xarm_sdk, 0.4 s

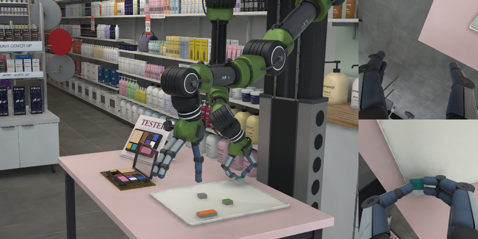R 210 -2 890, 0 0 -100, 87 -49 0, 17, tips 0 -17 129, 12 16 131, -12 17 131. L 736 220 1065, 30 0 -95, -95 0 -30, 126, tips 0 75 145, 12 -74 147, -12 -74 147. Base. Camera 1583 1071 1439, -69 -70 -19, -71 70 1
right.set_servo_cartesian([209.9, -2.1, 890.0, -179.9, 0.1, 60.5])
right.set_gripper_position(112)
right.move_thumb(0.0, -17.3, 129.1)
right.move_index(11.5, 16.4, 130.7)
right.move_middle(-11.5, 16.6, 130.7)
left.set_servo_cartesian([735.6, 220.2, 1065.2, -162.6, 0.1, -90.0])
left.set_gripper_position(850)
left.move_thumb(0.0, 75.2, 145.4)
left.move_index(11.5, -74.1, 146.5)
left.move_middle(-11.5, -74.1, 146.5)
base.move(0.0, 0.0, 0.0)

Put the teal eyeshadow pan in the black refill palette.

right.set_servo_cartesian([277.1, -47.3, 919.5, -180.2, 0.1, 48.0])
right.set_gripper_position(10)
right.move_thumb(0.0, -11.3, 126.1)
right.move_index(11.5, 12.9, 129.3)
right.move_middle(-11.5, 13.1, 129.4)
left.set_servo_cartesian([735.4, 220.1, 1065.3, -162.6, 0.1, -90.0])
base.move(0.1, 0.0, 0.0)
